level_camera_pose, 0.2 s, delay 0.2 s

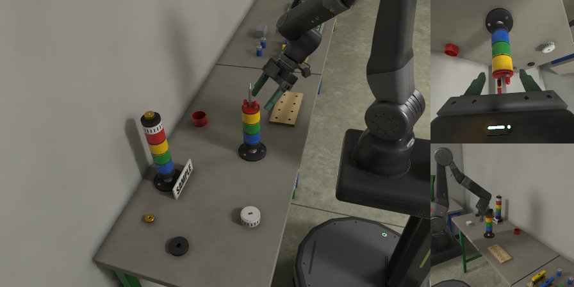R 76 696 925, -63 72 -30, 43 0 -90, 76. Base. Camera 911, -7 69 72, 99 10 0
R519674481437572470543500410076 B500500500

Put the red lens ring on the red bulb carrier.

R522674483438572470543500410076
